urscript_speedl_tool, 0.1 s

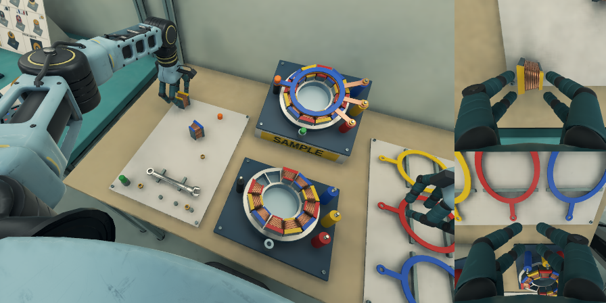R 397 427 141, -2 100 1, -38 1 -92, 19, tips 19 -19 130, 19 17 130, -19 16 130, -19 -16 130. L -178 518 580, 0 100 0, -39 0 -92, 44, tips 18 30 131, 19 -30 131, -19 -29 131, -19 29 131. Base. Camera 1446, 0 83 55, 100 0 0

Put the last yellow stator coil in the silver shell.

speedl(in_tool([0.174, 0.014, 0.006, 0.00, 0.00, 0.00]), a=5) # right
rq_move(209) # right
set_thumb([0.000, 0.020, -0.007]) # right
set_index([0.000, -0.035, -0.010]) # right
set_middle([0.000, -0.030, -0.010]) # right
set_ring([0.000, 0.044, -0.010]) # right
speedl(in_tool([0.000, 0.000, 0.000, 0.00, 0.00, 0.00]), a=5) # left
rq_move(156) # left
set_thumb([0.000, 0.000, 0.000]) # left
set_index([0.000, 0.000, 0.000]) # left
set_middle([0.000, 0.000, 0.000]) # left
set_ring([0.000, 0.000, 0.000]) # left
set_base([0.000, 0.000, 0.00])
